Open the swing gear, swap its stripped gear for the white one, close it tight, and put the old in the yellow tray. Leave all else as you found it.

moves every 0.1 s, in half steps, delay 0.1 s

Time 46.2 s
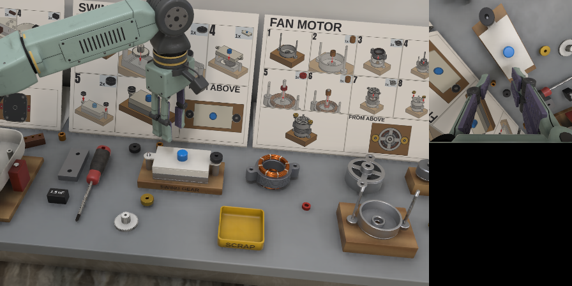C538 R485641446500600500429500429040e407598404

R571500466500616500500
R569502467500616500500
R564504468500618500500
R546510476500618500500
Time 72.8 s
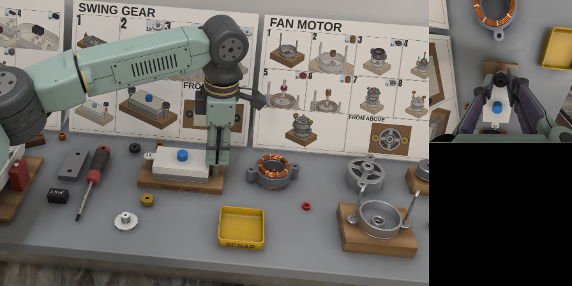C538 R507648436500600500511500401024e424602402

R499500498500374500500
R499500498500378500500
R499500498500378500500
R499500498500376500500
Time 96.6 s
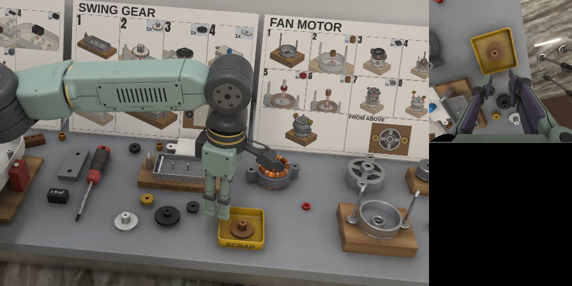C538 R505649402500600501461501408030e416602404

R384502507498548501500e385492501
R381502506499548503500e383490493
R386506506499548503500
R395516505499548503500
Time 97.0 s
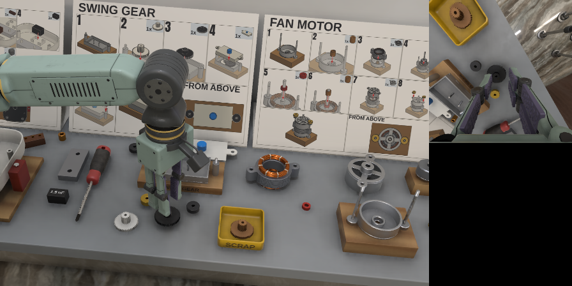C538 R481648403501600501433501426030e391601405

R427530505498548501500
R460538502498544501500
R488528500499528503500
hold
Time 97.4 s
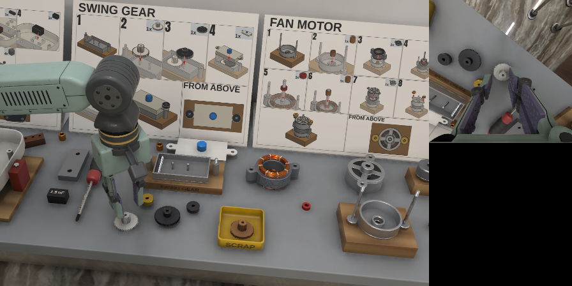C538 R465654404501600501412501453030e376607403

hold
R500500500
R500502500
R497510502
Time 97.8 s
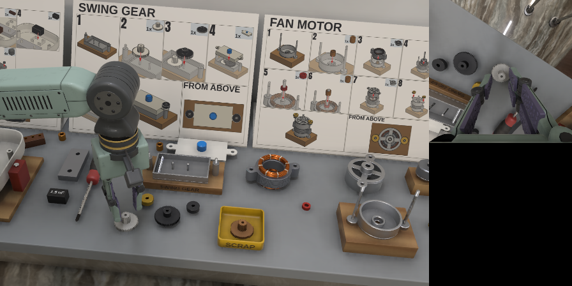C538 R465655404500600501409500457030e376608403

R495520503
R497526502
R500526500
R500520500
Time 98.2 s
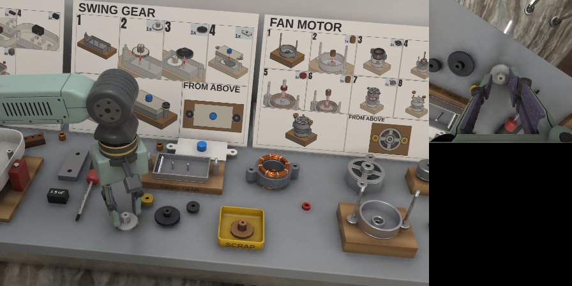C538 R464659404500600501410500457030e375610403

R500512500
R500504500
hold
R500500500500500500478
hold
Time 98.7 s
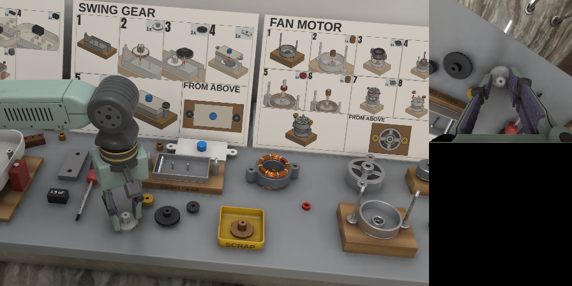C538 R464662404500600501410500457030e375611403

hold
hold
hold
hold
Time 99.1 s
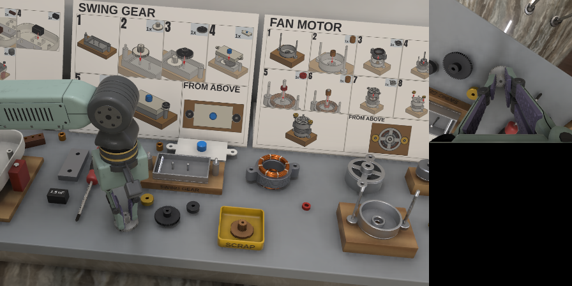C538 R464662404500600501410500457013e375611403

hold
hold
R500488500
R500472500500496500500
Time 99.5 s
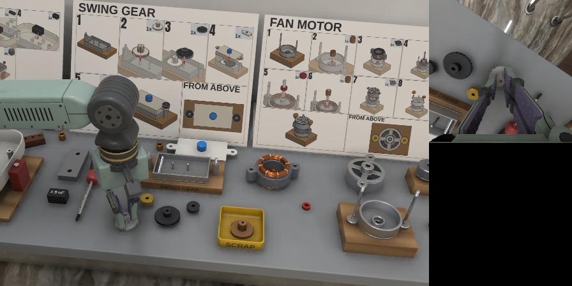C538 R464662404500600501410500457013e375611403

R501446502500476500500
R505428509500456500500
R524434537500446500500
R543456570498444501500
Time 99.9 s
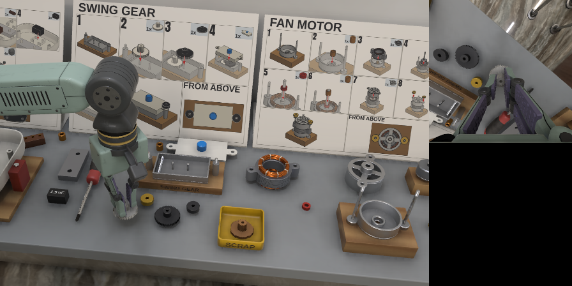C538 R465651405500600501418500443013e375605402

R555480591498442501500
R559494598502442499500
R559502598503444498500
R555508595503444498500
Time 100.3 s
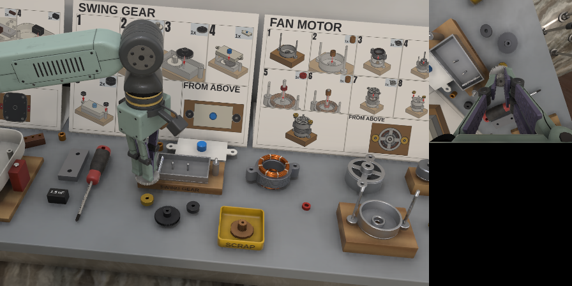C538 R475645422499600499448499415013e388599404

R540520569504444500500
R525530543504446500500
R511524519502466499500
R503510505502488499500
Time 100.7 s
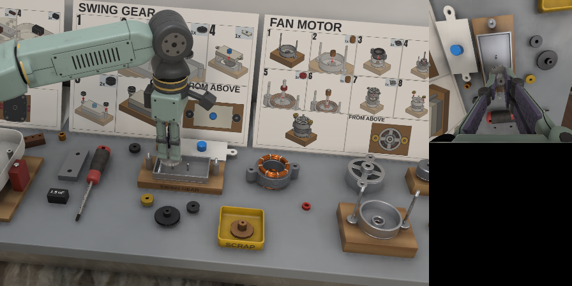C538 R484648437499600500486500401013e401600405

R498502501
hold
hold
hold
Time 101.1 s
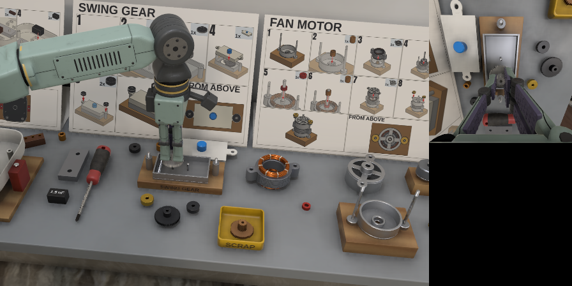C538 R484650438500600501492501400013e401600405

R500502500
R500508500
R500512500
R500512500
R500510500
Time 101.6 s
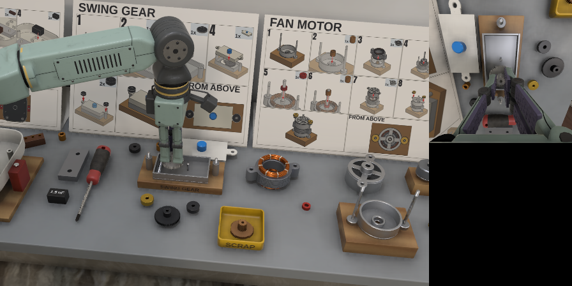C538 R484651438500600501492501400013e401601405

R500510500
R502510499
R502512499
R500512500
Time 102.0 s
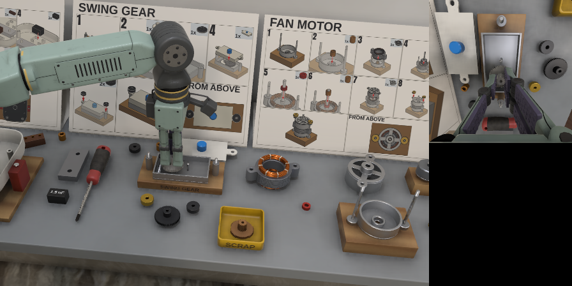C538 R484653438500600501492501400013e400602405

R500512500
R500508500
R500504500
hold
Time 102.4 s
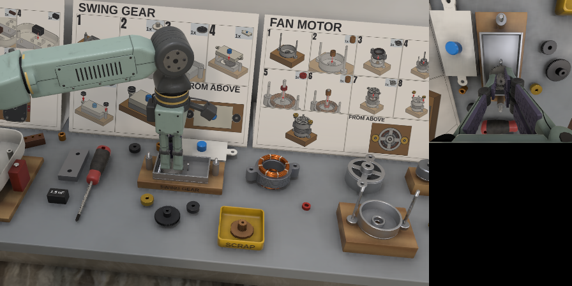C538 R484656438500600500491500400013e400603406

hold
R500502500499500498515
R500502500499500498513
hold
hold
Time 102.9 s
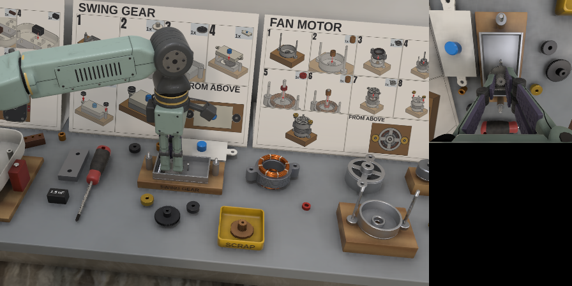C538 R484656438501600500491500400021e400604406

hold
hold
R500490500
R500476500
R500460493500500500504
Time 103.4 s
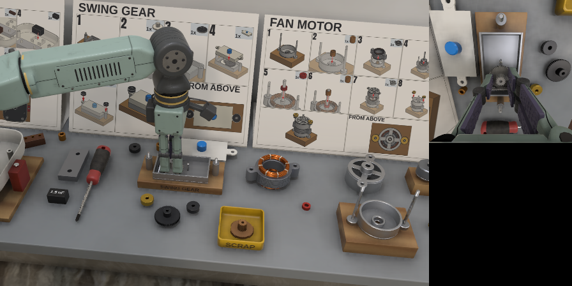C538 R484655438501600500491500400026e400603406

R501448481
R499452459
R499470429
R497490410e478496499
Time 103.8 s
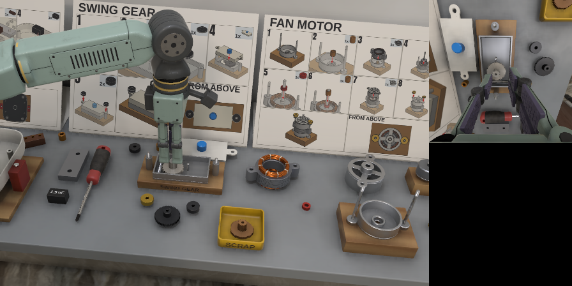C538 R484646433501600500491500400030e399598404

R497498403
R499512410
R498534425
R500546447
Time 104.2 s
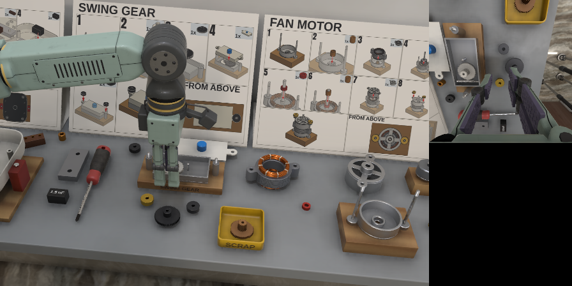C538 R484645414501600501491501400030e394597404

R500546477
R500534493
R500516500498500501500
hold
